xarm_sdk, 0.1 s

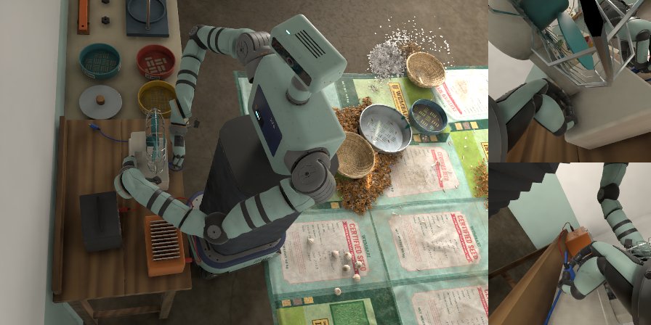R 329 -91 36, 33 29 -90, 14 93 35, 2, tips 16 29 89, 15 49 91, 5 37 53. L 469 -84 74, -16 -8 -98, -3 100 -7, 0, tips 14 -35 86, 16 -46 89, 5 -36 61. Base. Camera 609 563 1469, -32 -36 -87, -92 34 20
right.set_servo_cartesian([329.4, -91.1, 35.8, 158.6, 15.1, 165.7])
right.set_gripper_position(17)
right.move_thumb(16.2, 28.8, 89.3)
right.move_index(15.3, 48.7, 91.1)
right.move_middle(5.3, 37.4, 53.0)
left.set_servo_cartesian([468.8, -84.4, 73.8, -175.7, -9.2, -179.1])
left.set_gripper_position(0)
left.move_thumb(13.5, -34.6, 86.2)
left.move_index(15.9, -46.4, 88.9)
left.move_middle(5.4, -36.3, 60.6)
base.move(0.0, 0.0, 0.0)

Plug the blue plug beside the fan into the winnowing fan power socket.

right.set_servo_cartesian([337.3, -93.9, 35.8, 158.6, 15.1, 166.1])
right.set_gripper_position(0)
right.move_thumb(17.3, 45.3, 80.2)
right.move_index(19.3, 31.6, 80.0)
right.move_middle(5.3, 37.4, 52.9)
left.set_servo_cartesian([463.7, -83.3, 61.7, -175.9, -9.6, -179.2])
left.move_thumb(15.1, -30.5, 89.9)
left.move_index(15.0, -49.3, 91.2)
left.move_middle(5.3, -36.6, 60.4)
base.move(0.1, 0.1, 0.0)
